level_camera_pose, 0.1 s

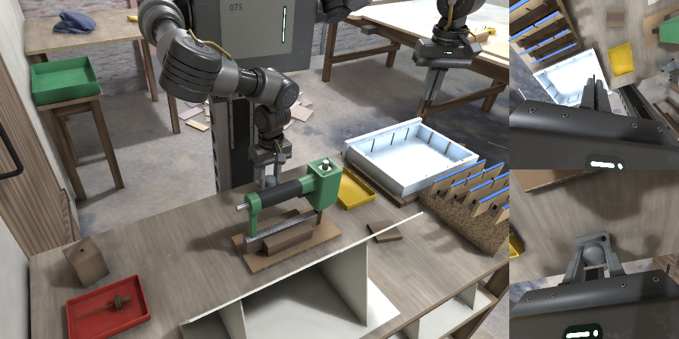R 46 636 769, 0 100 0, -89 0 -46, 37. L 414 360 756, 0 100 0, -99 0 12, 3. Base. Camera 687, 0 61 79, 100 -1 0
R511659442500600500411500454037 L604590439500600500401500512003 B500500500

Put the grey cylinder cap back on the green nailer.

R513649441500600500411500453000 L604590439500600500401500512000
